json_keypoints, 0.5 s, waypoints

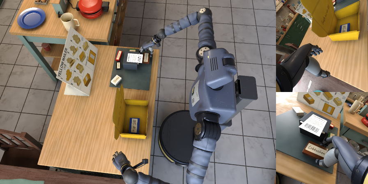R 445 -434 886, 0 29 -96, 100 1 0, 50, tips 15 15 124, 24 79 125, 7 80 125, -10 40 62, -21 39 56. L 484 394 1002, 0 0 -100, -67 74 0, 80, tips 15 1 125, 21 -94 125, 4 -94 126, -13 -95 122, -27 -96 107. Base. Camera 353 550 2304, 8 -42 -90, -99 -12 -3
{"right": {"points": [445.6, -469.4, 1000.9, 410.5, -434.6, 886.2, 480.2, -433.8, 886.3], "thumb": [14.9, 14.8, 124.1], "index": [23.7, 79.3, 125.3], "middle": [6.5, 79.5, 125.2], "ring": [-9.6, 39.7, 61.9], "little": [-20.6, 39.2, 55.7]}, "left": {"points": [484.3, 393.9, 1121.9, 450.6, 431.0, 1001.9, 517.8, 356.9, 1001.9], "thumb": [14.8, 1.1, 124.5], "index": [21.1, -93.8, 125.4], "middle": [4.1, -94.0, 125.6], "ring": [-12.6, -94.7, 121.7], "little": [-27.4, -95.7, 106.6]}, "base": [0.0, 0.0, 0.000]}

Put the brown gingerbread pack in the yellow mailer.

{"right": {"points": [435.0, -471.4, 1019.6, 407.3, -436.4, 904.8, 462.3, -435.8, 904.9], "thumb": [17.0, 38.5, 120.0], "index": [22.7, 66.4, 123.2], "middle": [6.4, 67.6, 122.2], "ring": [-9.6, 40.6, 57.1], "little": [-21.0, 40.2, 52.4]}, "left": {"points": [484.3, 394.1, 1121.8, 450.5, 431.1, 1001.9, 517.8, 357.1, 1001.8], "thumb": [14.8, 1.0, 124.5], "index": [21.1, -93.3, 125.4], "middle": [4.1, -94.2, 125.6], "ring": [-12.6, -94.9, 121.7], "little": [-27.3, -95.9, 106.6]}, "base": [0.2, 0.0, 0.000]}
